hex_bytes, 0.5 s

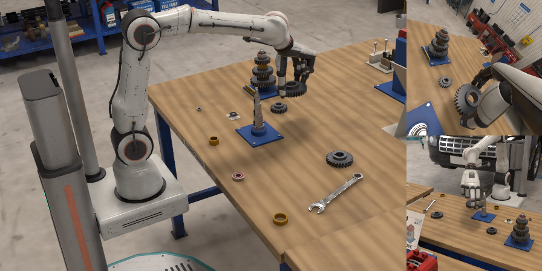R 229 836 1742, 2 100 0, 61 -2 79, 95, tips 22 5 177, 34 121 178, 9 121 178, -15 61 80, -31 59 72. Base. Camera 998, -5 50 86, 100 10 0

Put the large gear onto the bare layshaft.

AA641B52F8097FE4946A6800800800800800800800800800800800800800800800800800800
